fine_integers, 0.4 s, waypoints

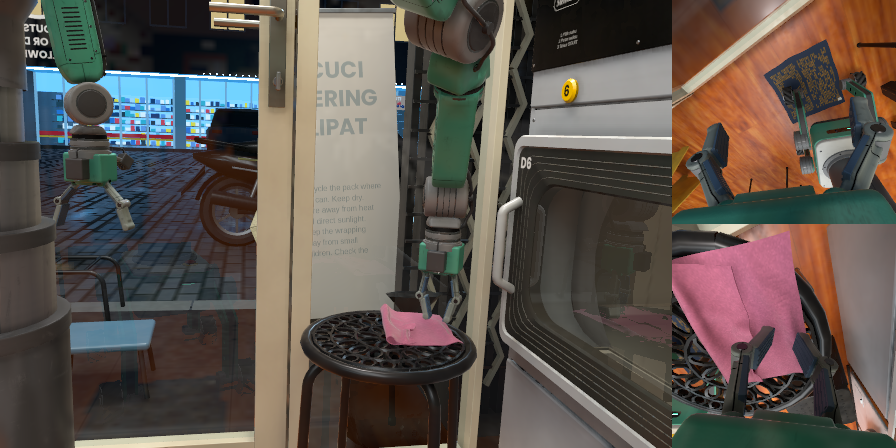R 555 -446 491, 0 0 -100, -24 -97 0, 24. L 441 172 630, 0 0 -100, 0 -100 0, 116. Base. Camera -419 -417 811, 97 17 -16, 18 -98 4
55490,-44573,49070,31191,-3748,-25,2442,44130,17187,62989,-31404,0,35,11600,0,0,0

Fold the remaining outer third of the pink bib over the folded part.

52321,-46688,49890,30782,-6286,-33,3042,44113,17201,63006,-31418,0,25,11600,2,17,-2
